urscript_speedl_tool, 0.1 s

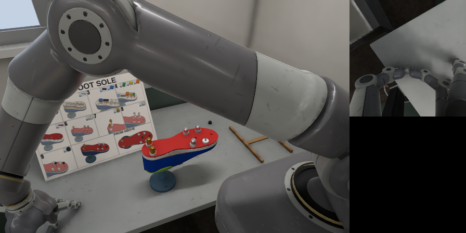R -360 647 321, 0 100 0, 16 0 99, 9, tips 0 -18 158, 30 111 167, 0 13 160, -30 112 167. Base. Camera 656, -1 59 81, 100 2 0

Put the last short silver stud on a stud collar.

speedl(in_tool([-0.002, 0.006, -0.029, 0.00, 0.00, 0.00]), a=5)
rq_move(255)
set_thumb([0.000, 0.000, 0.000])
set_index([0.000, 0.000, 0.000])
set_middle([0.000, 0.000, 0.000])
set_ring([0.000, 0.000, 0.000])
set_base([0.000, 0.000, 0.00])
